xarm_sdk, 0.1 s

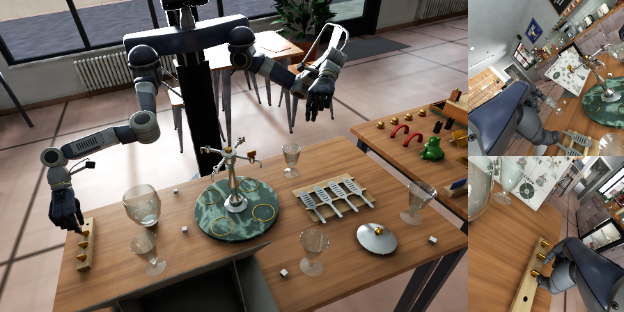R 541 -544 68, 8 0 -100, 100 -3 8, 13, tips 15 27 124, 15 67 125, 6 44 74, -10 40 66, -22 39 59. L 578 270 281, 36 -35 -86, -61 61 -50, 48, tips 15 -4 124, 15 -89 125, 6 -43 74, -10 -40 66, -21 -39 59. Base. Camera 1288 -164 765, -78 18 -61, 30 95 -10
right.set_servo_cartesian([540.9, -544.3, 67.7, 175.2, -0.2, 88.5])
right.set_gripper_position(116)
right.move_thumb(15.1, 26.9, 124.4)
right.move_index(15.4, 66.5, 125.3)
right.move_middle(6.1, 43.6, 74.2)
right.move_ring(-9.8, 39.9, 65.9)
right.move_little(-21.6, 38.8, 59.1)
left.set_servo_cartesian([578.2, 270.5, 281.4, -149.8, 0.0, -134.7])
left.set_gripper_position(422)
left.move_thumb(15.0, -3.8, 124.2)
left.move_index(15.2, -89.3, 125.4)
left.move_middle(5.7, -43.5, 73.9)
left.move_ring(-9.7, -39.9, 65.8)
left.move_little(-21.2, -38.8, 59.5)
base.move(0.0, 0.0, 0.0)

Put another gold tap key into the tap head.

right.set_servo_cartesian([540.6, -545.5, 46.3, 175.1, 0.0, 88.4])
right.set_gripper_position(112)
right.move_thumb(15.2, 26.2, 124.3)
right.move_index(15.3, 66.2, 125.3)
right.move_middle(5.7, 43.2, 74.0)
right.move_ring(-9.9, 40.5, 65.2)
right.move_little(-21.3, 39.6, 58.4)
left.set_servo_cartesian([578.1, 270.5, 281.6, -149.8, -0.1, -134.7])
left.set_gripper_position(420)
left.move_thumb(14.8, -3.6, 124.0)
left.move_middle(5.7, -43.5, 74.0)
left.move_ring(-9.7, -39.9, 65.9)
left.move_little(-21.1, -38.8, 59.5)
